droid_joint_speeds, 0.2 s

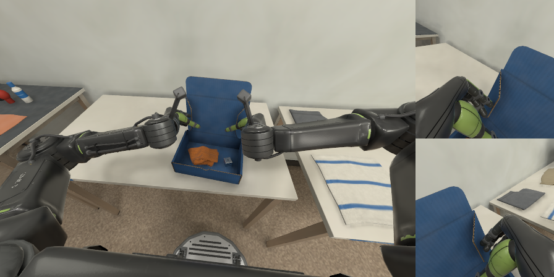R joints 96 32 -102 129 -148 98 -10, 500 -79 1008, 63 44 -64, 57 -82 0, 51, tips 8 -10 123, 16 60 128, 5 52 124, -12 48 121, -27 50 109. L joints 68 43 -72 131 20 -95 142, 511 120 1002, 59 -49 -64, -63 -78 1, 42, tips 11 7 124, 24 -56 127, 5 -44 124, -12 -46 120, -28 -87 110. Torso joints 387. Base. Head 5 48. Camera 101 7 1354, 66 6 -75, 9 -100 0

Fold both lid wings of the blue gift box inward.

[0.00, 0.03, 0.00, 0.03, -0.01, 0.00, 0.00, 0.47, 0.000, 0.000, 0.000, 0.000, 0.000, 0.000, 0.000, 0.000, 0.000, 0.000, 0.000, 0.000, 0.000, 0.000, 0.000, -0.01, 0.07, 0.02, 0.03, 0.03, 0.07, -0.04, 0.57, 0.000, 0.000, 0.000, 0.000, 0.000, 0.000, 0.000, 0.000, 0.000, 0.000, 0.000, 0.000, 0.000, 0.000, 0.000, 0.000, 0.000, 0.000, 0.00, 0.00, 0.00]
